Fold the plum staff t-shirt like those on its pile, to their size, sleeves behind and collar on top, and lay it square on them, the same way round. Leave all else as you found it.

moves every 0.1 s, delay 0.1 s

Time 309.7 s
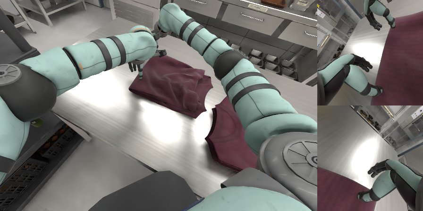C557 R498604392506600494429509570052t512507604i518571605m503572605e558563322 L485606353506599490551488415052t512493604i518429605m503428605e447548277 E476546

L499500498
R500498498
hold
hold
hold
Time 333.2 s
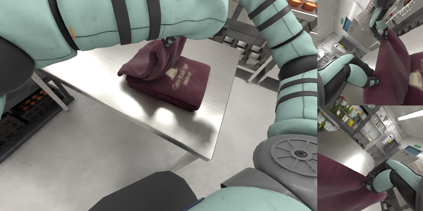C557 R526557381477595520430470564002t514534603i517549605m504549604e597553309 L510560342491596527528528408002t514472605i518458605m504458605e452527275 E476546

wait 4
L499498498
R498498499 L498498498 B499499500
R496498499 L496498499 B498498500
R496498499 L495498499 B498497499
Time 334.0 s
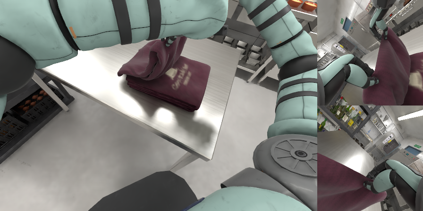C557 R526557381477595520430470564002t514534603i517549605m504549604e597553309 L510560343491596527528528408002t514472605i518458605m504458605e453527275 E476546

R495498500 L495498498 B497496499
R493499501 L494498499 B496496499
R491498500 L492498500 B496495499
R489497500 L489498500 B496493498
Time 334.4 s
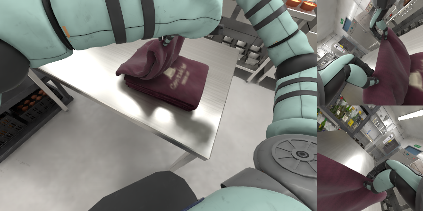C557 R523557382477595520430470564002t514534603i517549605m504549604e595553310 L508560343491596527528528408002t514472605i518458605m504458605e450527275 E476546

R489498501500499500500 L488498500 B495493498
R489499502 L489499501500499500500 B494492498
R487498501 L487498501 B493491498
R486498501 L487497500 B492491498
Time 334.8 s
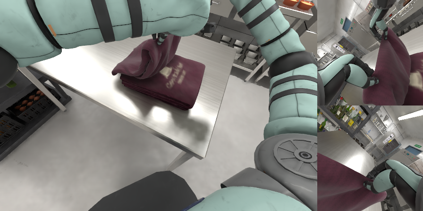C557 R519557383477595520429470564002t514534603i517549605m504549604e592554313 L503560344491596527529528409002t514472605i518458605m504458605e447528275 E476546

R485497501501500500500 L486498500 B492491498
R484497501 L484498501 B492490498
R483498502 L483498502 B491489498
R483499503501499500500 L484498502500499500500 B491488497
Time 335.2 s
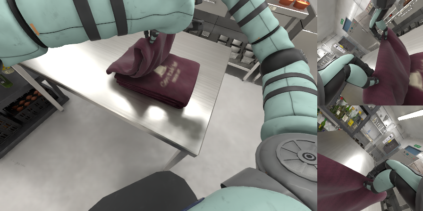C557 R512557384477595520429470563002t514534603i517549605m504549604e586554316 L497560346491596527529528409002t514472605i518458605m504458605e441528275 E476546

R482498502 L483498501 B491488497
R482498502 L482499501 B491488497
R480497502 L480498501 B490488497
R480498502500499500500 L480498502500499500500 B490487498
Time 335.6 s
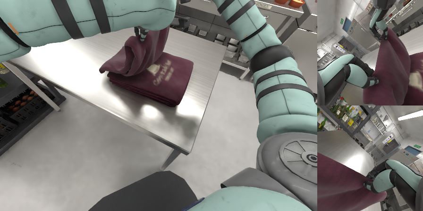C557 R504557386477595520428470563002t514534603i517549605m504549604e579554318 L490560347491596527530528409002t514472605i518458605m504458605e435529275 E476546

R480498502 L481498501 B490487497
R481498503 L482498502 B490487497
R480498502 L481498502 B489487497
R480498502 L480498501500499500500 B489487497
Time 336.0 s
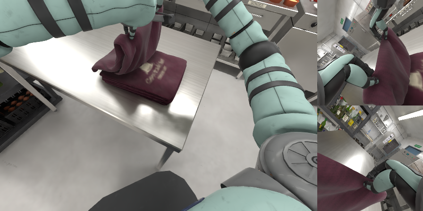C557 R496557388477595519427470562002t514534603i517549605m504549604e572554321 L481560349490596526531528409002t514472605i518458605m504458605e429530274 E476546

R480497501501499500500 L481498500 B490487497
R480498502 L481498501 B490487497
R481498503 L481499502 B490487497
R482498502 L482498502 B490488497
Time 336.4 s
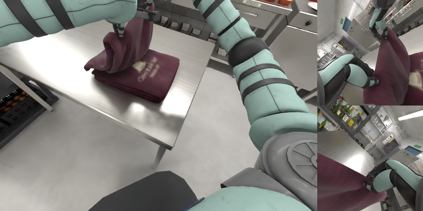C557 R487557390477595519427470561002t514534603i517549605m504549604e563553323 L473560350490596526532528409002t514472605i518458605m504458605e423531273 E476546

R482498501 L482498501500499500500 B491488498
R482498501 L483498500 B491488498
R483498502501499500500 L483498501 B491489497
R484498501 L484498501 B492489497
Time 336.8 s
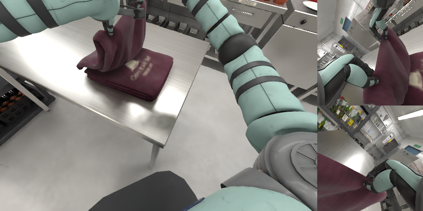C557 R479557391477595520427470561002t514534603i517549605m504549604e556552324 L465560352490596526533528410002t514472605i518458605m504458605e418532271 E476546

R484497500 L485498500 B492490498
R485499501 L486498501500499500500 B492491498
R486498500 L487498500 B493491498
R488498500 L488498499 B494492498
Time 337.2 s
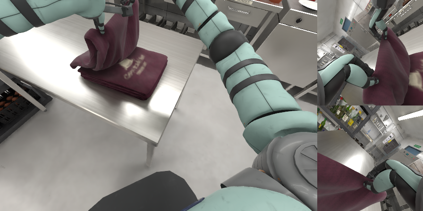C557 R472557392477595520426470560002t514534603i517549605m504549604e549550324 L459560353490596526533528410002t514472605i518458605m504458605e414533269 E476546

R489498501 L489499500 B494493498
R489498500500499500500 L490499500 B495493499
R491498499 L491498499 B495494499
R493498499 L492498499 B496495499
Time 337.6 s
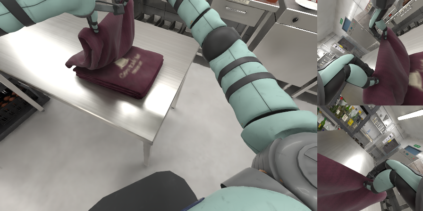C557 R467557393477595519426470560002t514534603i517549605m504549604e543549323 L454560354490596526533528410002t514472605i518458605m504458605e412533268 E476546

R494498498 L494497498 B497496499
R495498499 L495498499 B498497499
R496498499 L496499499 B498497499
hold
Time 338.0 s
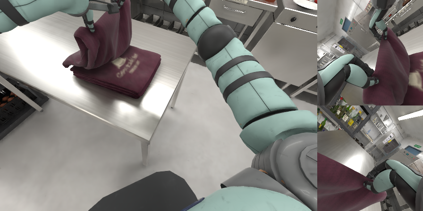C557 R464557394477595519426470560002t514534603i517549605m504549604e540548323 L451560354490596526533528410002t514472605i518458605m504458605e410534268 E476546

L500497498
R500498498 L499497498
hold
hold
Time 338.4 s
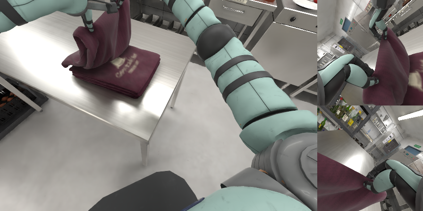C557 R464557394477595519426470560002t514534603i517549605m504549604e539547323 L451559354489596526533528410002t514472605i518458605m504458605e410534267 E476546

hold
hold
R504501496501500501500 L504500497501499500500
R508503495502500502500 L507503495502498501500
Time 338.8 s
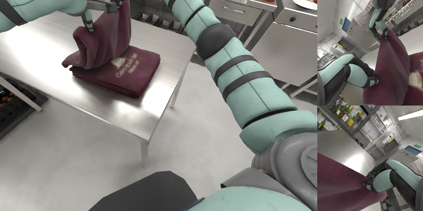C557 R464557394476595519426469559002t514534603i517549605m504549604e540547323 L451560354489596526534528410002t514472605i518458605m504458605e410534267 E476546

R510505495502500502500 L509504494503498501500
R512505494502500502500 L510505494503497501500
R512506493502500502500 L511506494502497501500
R513507494501500503500 L511507494503497501500
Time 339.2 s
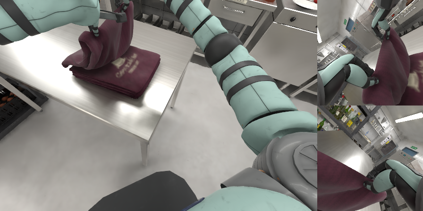C557 R468560392474594523427465559002t514534603i517549605m504549604e547553323 L455562352487595529537532413002t514472605i518458605m504458605e412534268 E476546

R513507494502500503500 L511507493503497501500
R513508494502500503500 L512508493503497502500
R513509494502499503500 L514508493503496502500
R513509493502499503500 L515509493504496501500
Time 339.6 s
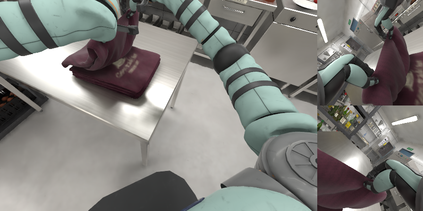C557 R474564390469592525429460558002t514534603i517549605m504549604e556558323 L460566351483593533540537416002t514472605i518458605m504458605e415536270 E476546

R514510492502500503500 L514509493504497501500
R514511492503500503500 L513510492503497502500
R514512492503500503500 L513511492503497502500
R514512493502500503500 L513511493504497502500
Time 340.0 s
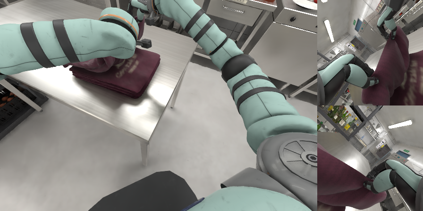C557 R480569388465589529430455556002t514535603i517549605m504549604e565565321 L466571348479591537544542421002t514472605i518458605m504458605e420538273 E476546

R513512493502499503500 L514511493504498502500
R513512493502499503500 L514512493503498502500
R513513493502500503500 L513513493503497502500
R513514493503500503500 L512513493503497502500
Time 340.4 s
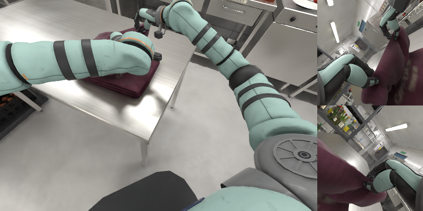C557 R486575385461586532432450554002t514535603i517549605m504549604e573571318 L472577346474588540545548425002t514472605i518458605m504458605e426542275 E476546

R513514493503500503500 L512512493503498502500e515507504
R512512494502500502500 L513512493503498502500
R511512495502499502500 L512511494503498502500
R511512495502499503500 L510511494503498502500
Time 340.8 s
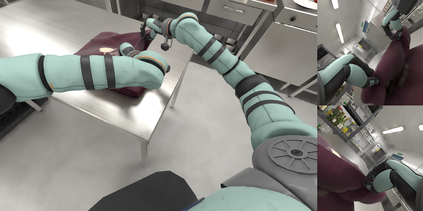C557 R491581383457583535435445552002t513535603i517549605m504549604e580576313 L477583344470585543546553429002t514472605i518458605m504458605e432546276 E476546

R510511494502500503500 L509511494503498501500
R510511495502500502500 L510511494503499501500
R509510496 L509510495502499502500
R509510496501499502500 L508509495502499501500
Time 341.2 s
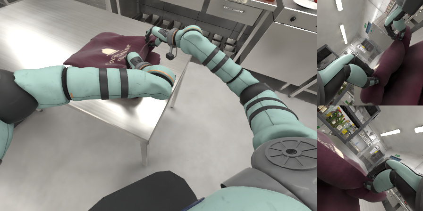C557 R496587382454581537436441550002t513535603i517549605m504549604e586580309 L482589343467582546547557432002t514472605i518458605m504458605e438551277 E476546

R508509496502499502500 L508509495502499501500
R507508496502500502500 L507509495502499501500
R506508496 L506507495502500501500
R505507496501500501500 L505506496502500501500
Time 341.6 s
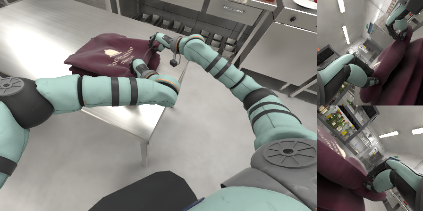C557 R499592380451578538438438548002t514535603i517549605m504549604e589583306 L485593342465580548547559435002t514472605i518458605m504458605e442555277 E476546

hold
R500499498
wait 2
L500499498
R500498498
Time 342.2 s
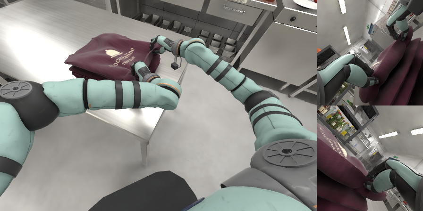C557 R500593380451578539438437548002t513535603i517549605m504549604e591584304 L486595341464580549546561435002t514472605i518458605m504458605e444557277 E476546

R501499498 L502499497
R502500498 L503500497500501500500
R503502498 L504501497e505498500
R504503499500499501500 L505502497501501501500
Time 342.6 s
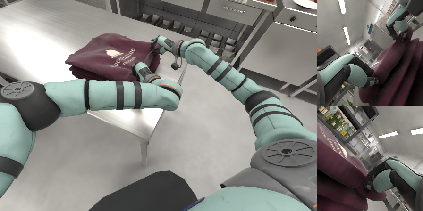C557 R501594380451578539438437548002t513535603i517549605m504549604e591584304 L487596341464580549546561435002t514472605i518458605m504458605e445557277 E476546

R504503499 L506503497501502501500
R504504498 L506505496
R503503498501500500500 L505505496501502500500
R502504498 L504505497
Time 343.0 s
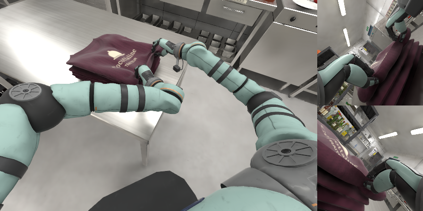C557 R503596380449577538439437547002t513535603i517549605m504549604e592584303 L489598341464579550544562435002t514472605i518458605m504458605e447558277 E476546

R502505498501500501500 L504504497501501500500
R502505498 L504504497
R502504498 L503504498501501501500
R501504498 L502504498
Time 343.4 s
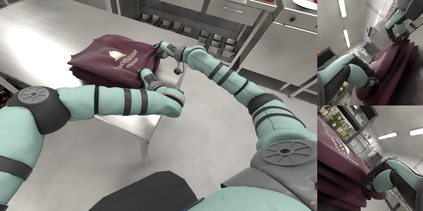C557 R504599380449576539439436546002t513535603i517549605m504549604e593585302 L491600340465578552543563435002t514472605i518458605m504458605e449560277 E476546

R501502499 Le500506499
hold
L500502499
hold
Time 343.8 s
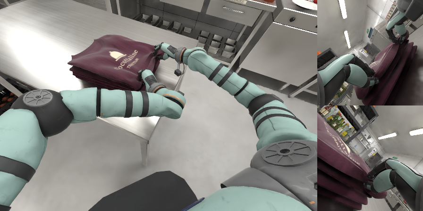C557 R504600380449576539439435546002t513535603i517549605m504549604e594585302 L492601341464577553542564435002t514472605i518458606m504457605e449561277 E476546

hold
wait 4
R499499499500501501500 L500500498499501499500
R499498498t501511496i500489496m500496499 L500498498499501498500t500481493i498512494m500505497
R500496498t501507497i500493497m500498499 L501497498t499491497i500499499m500497499
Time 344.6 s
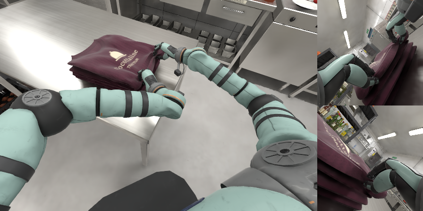C557 R504600380448576539440435547002t513535603i517549605m504549604e594585302 L492601340465577553541564435002t514472605i518458606m504457605e449561277 E476546

R501494498t500498500i501499499m500501500 L502496497499500499500t499495499i499495500m500496500
R502493497t499487502i501508501m500508501 L503494496t498502499i499489500m500490500
R502493497t499491502i501504501m500504501 L503493496t499501500i499495499m500495501
R502494496t499486502i500510501m500508501 L503494496t499507500i499492499m500491500
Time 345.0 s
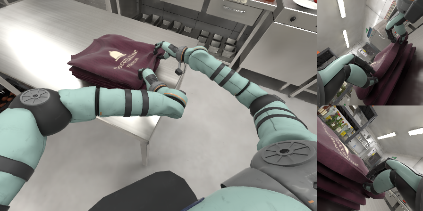C557 R505598379448576539440435547012t513528604i518552605m504553605e594585301 L493599339465578552542562434008t513471604i518450606m504450605e448561276 E476546

R502493495t500496500i500502500m500501500 L503494495t500503500i499498499m500497500
R506490494499501498500t500493500i500506500m500506500 L505491493498502499500t500507500i500494500m500494500
R510487493497501495500t500500499i500500499m500501500 L508489491496504497500t500503500i500498500m500498500
R511486492495502494500t500495500i500506500m500506500 L509487490494505496500t500508500i500493500m500493500
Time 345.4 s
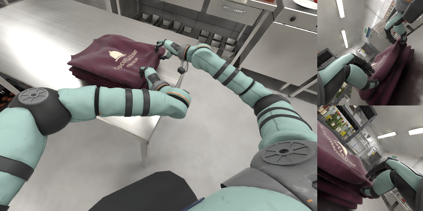C557 R508595378450578539439437548026t512520605i518558606m504558605e597583300 L495597337468580551541560432020t513476604i517444605m504444605e449560276 E476546

R510484494495502493500t500495500i500505500m500505500 L509486491493505496500t500508500i500492500m500492500
R505483497494502492500i500505500 L505484495492505496500e494485502
R501482500493502492500 L501483497491505495500m500497500e490483502
R500481501493502492500 L500483497490505495500
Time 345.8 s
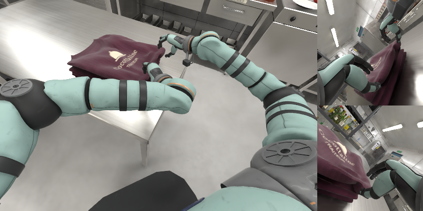C557 R511589376460586533434448555036t512515605i518563605m504564605e600575302 L499591335477587544539549422035t512484604i518436605m504436605e446555277 E476546

R500481501493502492500 L500482497490506495500
R501481501493502492500 L499481497490506495500
R500483500493502492500 L498482498490505496500
R500484501494502492500 L498484498491504496500
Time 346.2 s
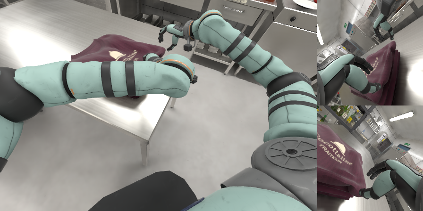C557 R513582377472593524431463562037t512515605i518564605m504564605e597566307 L499584333487594531535534413036t512485604i518436605m504436605e441550277 E476546

R499485501494502493500 L498485499492504496500
R498487501494501494500 L498487499493504497500
R498489500496501495500 L497488498494503497500
R499492499498501497500 L498492498496502498500
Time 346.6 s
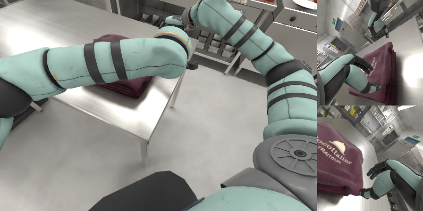C557 R513577378482597516429476567037t512515605i518564605m504564605e593559311 L499578333493598520531521407036t512485604i518436605m504436605e438547277 E476546

hold
hold
L500499498
hold
